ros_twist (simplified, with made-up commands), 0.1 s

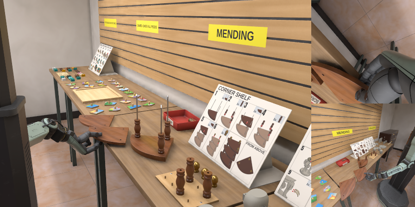R 483 -307 15, 54 -84 8, 5 -6 -100, 6, tips 20 42 148, 29 67 149, 10 67 149, -13 49 74. Base. Camera -854 -305 576, 94 -19 -29, -20 -98 0

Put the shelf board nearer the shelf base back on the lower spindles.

twist: {linear: {x: 0.000, y: -0.004, z: 0.055}, angular: {x: 0.00, y: 0.00, z: 0.00}}
gripper: {position: 0.000}
thumb: {thumb_x: 0.008, thumb_y: 0.023, thumb_z: -0.024}
index: {index_x: -0.003, index_y: -0.008, index_z: -0.009}
middle: {middle_x: -0.001, middle_y: -0.010, middle_z: -0.010}
ring: {ring_x: 0.000, ring_y: 0.005, ring_z: -0.010}
cmd_vel: {linear: {x: 0.000, y: 0.000}, angular: {z: 0.00}}
